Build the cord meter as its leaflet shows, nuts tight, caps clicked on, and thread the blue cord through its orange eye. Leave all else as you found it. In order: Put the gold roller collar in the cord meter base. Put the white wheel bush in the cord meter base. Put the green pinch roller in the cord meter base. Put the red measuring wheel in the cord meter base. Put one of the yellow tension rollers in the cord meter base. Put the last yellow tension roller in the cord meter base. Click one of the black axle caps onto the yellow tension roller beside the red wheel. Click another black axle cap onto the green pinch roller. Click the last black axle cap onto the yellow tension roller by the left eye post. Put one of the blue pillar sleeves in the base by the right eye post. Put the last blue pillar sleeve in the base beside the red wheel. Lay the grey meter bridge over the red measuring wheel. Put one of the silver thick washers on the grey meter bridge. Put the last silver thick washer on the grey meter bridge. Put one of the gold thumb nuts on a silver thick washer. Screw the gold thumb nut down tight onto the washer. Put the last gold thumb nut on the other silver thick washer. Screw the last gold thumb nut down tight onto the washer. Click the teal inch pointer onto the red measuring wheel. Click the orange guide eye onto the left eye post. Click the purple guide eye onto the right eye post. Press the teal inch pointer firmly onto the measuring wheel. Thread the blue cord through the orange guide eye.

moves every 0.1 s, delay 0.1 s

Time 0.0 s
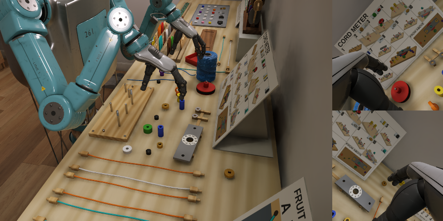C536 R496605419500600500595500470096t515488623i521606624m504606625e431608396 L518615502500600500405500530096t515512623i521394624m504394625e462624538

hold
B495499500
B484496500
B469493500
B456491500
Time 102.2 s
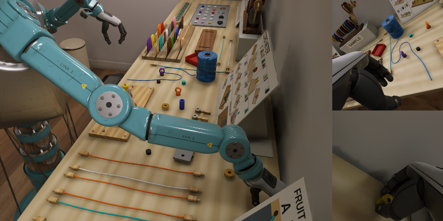C536 R562654356501600500590499456019t516529624i521563625m504563625e469590377 L440620547501600500402500480033t515477624i522430625m504429625e357605570

Ri500494500
Ri500494500
Rt500506499i500499499m500498499
Rt501511498i500498498m500496499
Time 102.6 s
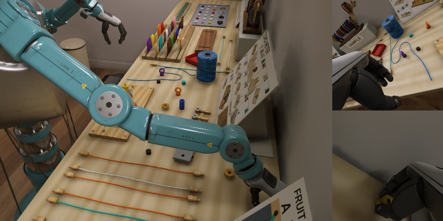C536 R562654356501600500590499456017t515528625i521557626m504562626e469590377 L440620547501600500402500480033t515477624i522430625m504429625e357605570

Rt501509498m500497499
hold
Rt500508498i499496499m500496499
Ri499495499
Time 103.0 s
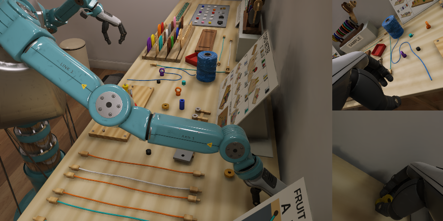C536 R562654356501600500590499456014t516531624i521558625m504562626e469590377 L439620547501600500402500480033t515477624i522430625m504429625e357605570

hold
Ri500495498m501496498
hold
hold
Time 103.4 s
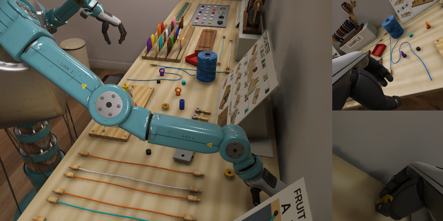C536 R562654356501600500590499456014t516531624i521557625m504561626e469590377 L440620547501600500402500480033t515477624i522430625m504429625e357605570

R498493500
R496485501
R492479504
R488475508500499500500
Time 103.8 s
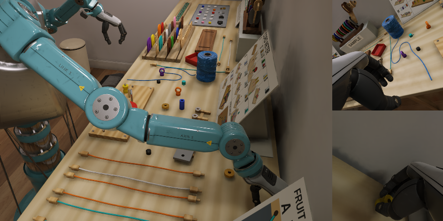C536 R561651356501600500590499456014t516530624i521557625m504561625e467591374 L440620547501600500402500480033t515477624i522430625m504429625e357605570

R482476514500496501500
R476478521500494501500t500510497m500495498
R472480525501494500500t500512497i499495498e474497471
R470481526501493500500
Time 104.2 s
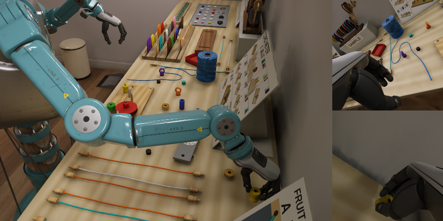C536 R554641362501600499592499460014t516531624i521557625m504561625e458592364 L440620547501600500402500480033t515477624i522430625m504429625e357605570

R471483527500493501500
R473485529500493501500i500494498
R476490532501493501500m500494498
R477495535501494501500
